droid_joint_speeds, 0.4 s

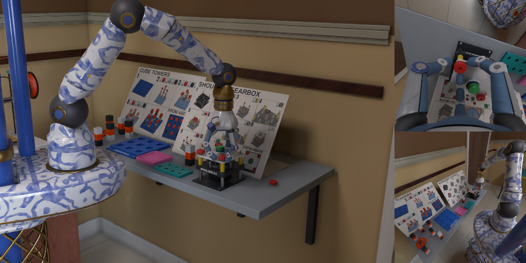R joints 43 30 28 102 -18 52 -107, 489 -165 109, 0 0 -100, -17 99 0, 35, tips 0 -26 146, 22 12 146, -22 13 146. Torso joints 498. Base. Camera -137 -1352 583, 40 87 -28, 91 -41 0

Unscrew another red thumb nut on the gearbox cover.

[-0.38, -0.06, -0.48, -0.02, 0.30, -0.03, 1.82, 0.73, 0.000, -0.002, 0.003, -0.002, 0.001, 0.002, 0.000, 0.000, 0.000, 0.000, 0.000, 0.000, 0.000]
